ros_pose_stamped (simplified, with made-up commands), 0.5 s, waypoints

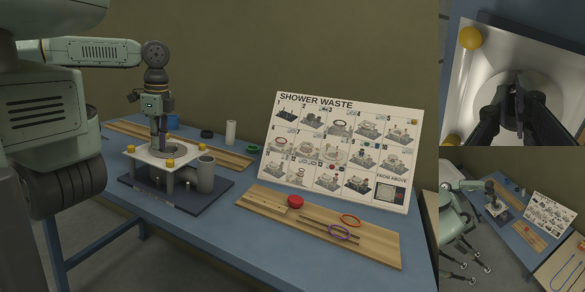R 551 100 969, 0 0 -100, 96 29 0, 7. Base. Camera 40 -398 1252, 81 46 -37, 52 -85 7
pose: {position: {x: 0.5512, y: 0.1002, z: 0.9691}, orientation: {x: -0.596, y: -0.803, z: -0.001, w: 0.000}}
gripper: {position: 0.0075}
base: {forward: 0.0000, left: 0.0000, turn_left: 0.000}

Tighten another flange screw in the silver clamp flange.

pose: {position: {x: 0.5458, y: 0.1012, z: 0.9681}, orientation: {x: -0.883, y: -0.470, z: -0.002, w: 0.000}}
gripper: {position: 0.0000}
base: {forward: 0.0000, left: 0.0001, turn_left: 0.000}
